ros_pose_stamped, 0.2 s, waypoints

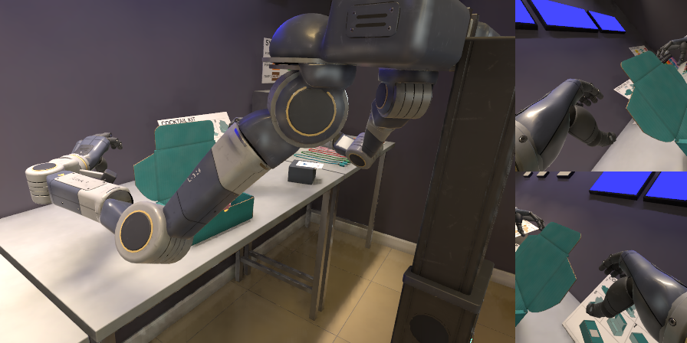R 661 -241 1107, 52 65 -56, 35 43 83, 70, tips 15 4 124, 21 89 126, 4 89 125, -12 90 121, -28 92 108. L 664 229 1108, 51 -66 -56, -34 44 -83, 70, tips 15 -4 124, 21 -90 126, 4 -89 125, -13 -90 122, -27 -89 109. Base. Camera -174 609 1368, 62 -72 -31, -75 -66 4
right_pose: {position: {x: 0.6614, y: -0.2415, z: 1.1073}, orientation: {x: 0.293, y: 0.832, z: 0.445, w: 0.154}}
right_gripper: {position: 0.0700}
right_thumb: {thumb_x: 0.0146, thumb_y: 0.0041, thumb_z: 0.1245}
right_index: {index_x: 0.0212, index_y: 0.0892, index_z: 0.1255}
right_middle: {middle_x: 0.0040, middle_y: 0.0891, middle_z: 0.1254}
right_ring: {ring_x: -0.0124, ring_y: 0.0898, ring_z: 0.1214}
right_little: {little_x: -0.0279, little_y: 0.0918, little_z: 0.1084}
left_pose: {position: {x: 0.6638, y: 0.2293, z: 1.1081}, orientation: {x: -0.287, y: 0.834, z: -0.446, w: 0.151}}
left_gripper: {position: 0.0700}
left_thumb: {thumb_x: 0.0148, thumb_y: -0.0045, thumb_z: 0.1242}
left_index: {index_x: 0.0214, index_y: -0.0895, index_z: 0.1258}
left_middle: {middle_x: 0.0039, middle_y: -0.0895, middle_z: 0.1253}
left_ring: {ring_x: -0.0125, ring_y: -0.0899, ring_z: 0.1215}
left_little: {little_x: -0.0267, little_y: -0.0890, little_z: 0.1092}
base: {forward: 0.0000, left: 0.0000, turn_left: 0.000}

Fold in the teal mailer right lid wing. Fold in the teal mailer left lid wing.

right_pose: {position: {x: 0.6617, y: -0.2410, z: 1.0826}, orientation: {x: 0.293, y: 0.832, z: 0.445, w: 0.154}}
right_gripper: {position: 0.0705}
right_thumb: {thumb_x: 0.0147, thumb_y: 0.0042, thumb_z: 0.1245}
right_index: {index_x: 0.0212, index_y: 0.0898, index_z: 0.1254}
right_little: {little_x: -0.0277, little_y: 0.0919, little_z: 0.1082}
left_pose: {position: {x: 0.6638, y: 0.2293, z: 1.0829}, orientation: {x: -0.287, y: 0.834, z: -0.445, w: 0.151}}
left_gripper: {position: 0.0698}
left_thumb: {thumb_x: 0.0148, thumb_y: -0.0047, thumb_z: 0.1242}
left_index: {index_x: 0.0213, index_y: -0.0897, index_z: 0.1258}
left_middle: {middle_x: 0.0039, middle_y: -0.0897, middle_z: 0.1253}
left_ring: {ring_x: -0.0125, ring_y: -0.0901, ring_z: 0.1215}
left_little: {little_x: -0.0272, little_y: -0.0919, little_z: 0.1080}
base: {forward: 0.0001, left: -0.0001, turn_left: 0.000}
